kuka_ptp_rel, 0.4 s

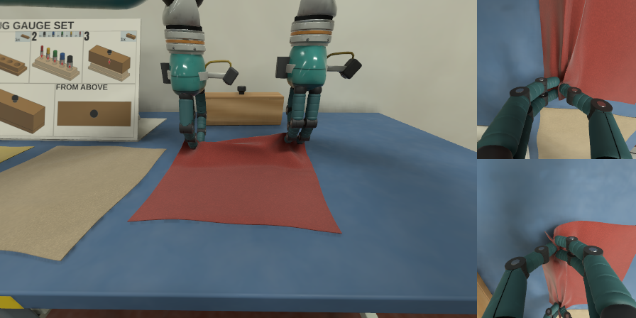R joints 87 42 -65 83 82 -91 -122, 533 -106 911, 1 1 -100, -100 1 -1, 0, tips 0 -8 145, 12 4 146, -12 5 144. L joints 86 36 -63 78 77 -95 58, 542 88 901, 2 4 -100, -100 0 -2, 0, tips 0 13 145, 12 -4 146, -12 -3 147. Torso joints 466. Base. Head 0 29. Camera 198 0 1042, 88 0 -48, 0 -100 0

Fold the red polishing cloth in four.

R: PTP_REL {A1 0.40, A2 2.61, A3 1.50, A4 7.21, A5 1.61, A6 -2.35, A7 4.78}
R: GRIP(0.4)
L: PTP_REL {A1 -0.08, A2 2.63, A3 1.37, A4 6.32, A5 1.33, A6 -2.31, A7 3.57}
